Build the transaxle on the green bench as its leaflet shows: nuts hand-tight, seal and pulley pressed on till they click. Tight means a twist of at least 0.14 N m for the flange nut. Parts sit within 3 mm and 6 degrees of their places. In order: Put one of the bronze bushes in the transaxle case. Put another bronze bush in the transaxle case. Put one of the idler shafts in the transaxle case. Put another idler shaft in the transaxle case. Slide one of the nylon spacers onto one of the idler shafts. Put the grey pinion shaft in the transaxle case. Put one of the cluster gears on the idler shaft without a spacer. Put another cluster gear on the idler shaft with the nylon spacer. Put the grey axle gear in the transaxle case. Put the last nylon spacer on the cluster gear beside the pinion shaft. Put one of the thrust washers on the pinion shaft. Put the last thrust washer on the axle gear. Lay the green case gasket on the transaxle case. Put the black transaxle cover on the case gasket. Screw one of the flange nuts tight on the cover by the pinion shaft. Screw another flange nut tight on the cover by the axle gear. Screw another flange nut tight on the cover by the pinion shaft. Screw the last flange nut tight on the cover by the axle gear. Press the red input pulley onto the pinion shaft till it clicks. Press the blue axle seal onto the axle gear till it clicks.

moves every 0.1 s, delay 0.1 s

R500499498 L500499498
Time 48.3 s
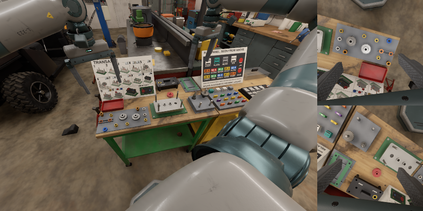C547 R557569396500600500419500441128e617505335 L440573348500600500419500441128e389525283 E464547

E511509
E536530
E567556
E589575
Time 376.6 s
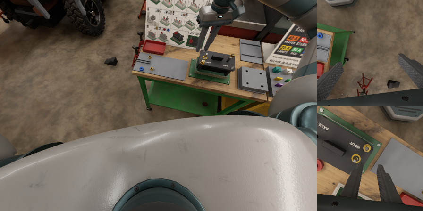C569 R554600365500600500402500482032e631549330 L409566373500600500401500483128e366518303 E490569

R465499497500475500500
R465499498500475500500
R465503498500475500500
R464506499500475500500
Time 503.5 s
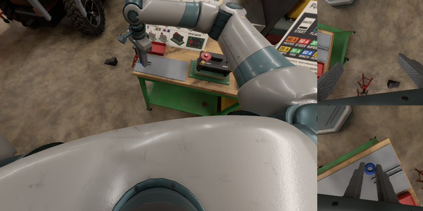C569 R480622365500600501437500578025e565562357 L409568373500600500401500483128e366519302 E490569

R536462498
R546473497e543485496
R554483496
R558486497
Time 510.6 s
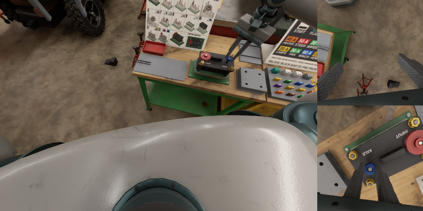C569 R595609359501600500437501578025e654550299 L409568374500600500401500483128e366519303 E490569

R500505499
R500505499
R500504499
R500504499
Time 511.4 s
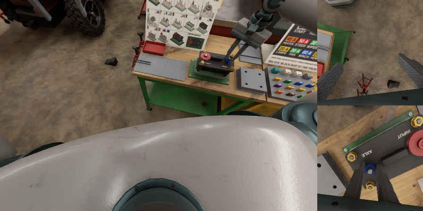C569 R595612359501600500437501578025e655551299 L409568374500600500401500483128e366519303 E490569

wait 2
R500500499
R500501499
hold
R500501499
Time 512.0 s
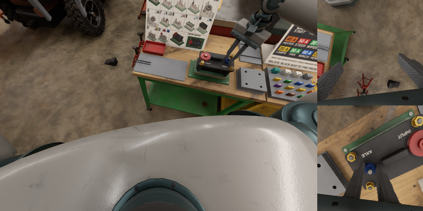C569 R595613359501600500437501578025e655551299 L409568374500600500401500483128e366519303 E490569

R500501499
hold
hold
hold
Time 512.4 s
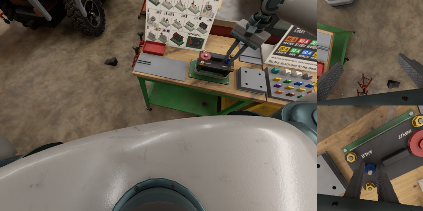C569 R595614359501600500437500578025e655551299 L409568374500600500401500483128e366519303 E490569

R500501499
hold
R500502499
hold
R500503500
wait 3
R500503500
R500504500
R500505500
hold
R500506500
R500507500
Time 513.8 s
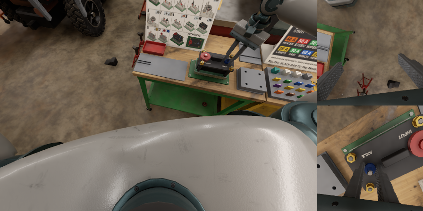C569 R595614360501600500437501578025e655552300 L409568374500600500401500483128e366519303 E490569

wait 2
R500506500
R500505499
R500503499
R500502499
R500501499
R500500499
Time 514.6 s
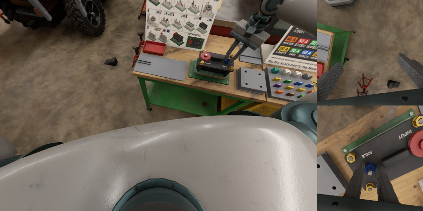C569 R595614359501600500437501578025e655551299 L409568374500600500401500483128e366519303 E490569

R499499500
hold
R499498500
hold
R499497500
R499496500
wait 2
R499497500501500500515
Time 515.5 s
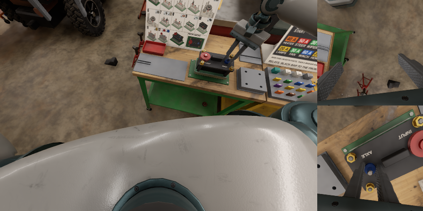C569 R595614359501600500437501578025e654551299 L409568374500600500401500483128e365519303 E490569

R499498500500500500508
hold
R499497499500500500500
R500488498e500494501
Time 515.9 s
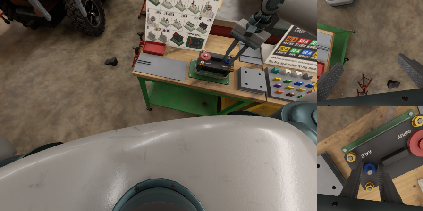C569 R595613359500600500437500578033e654551299 L409568374500600500401500483128e366519303 E490569

R500476498
R500468498
R499465498500500500540
R497462498500500500540
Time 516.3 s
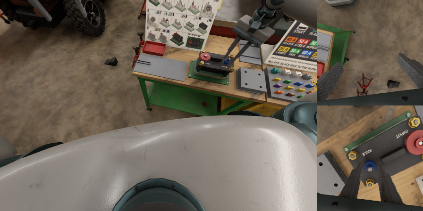C569 R595608359500600500437500578033e654550299 L409568374500600500401500483128e365519303 E490569

R496460498500500500540
R496458498500500500540
R495458498500500500540
R495458497500500500514
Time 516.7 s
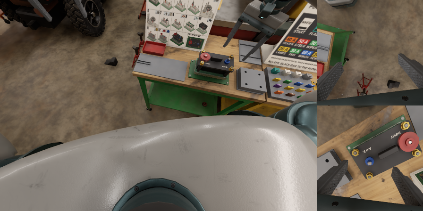C569 R594596359500600500437500578114e654547301 L409568374500600500401500483128e365519303 E490569

R494460497
R496471498
hold
hold
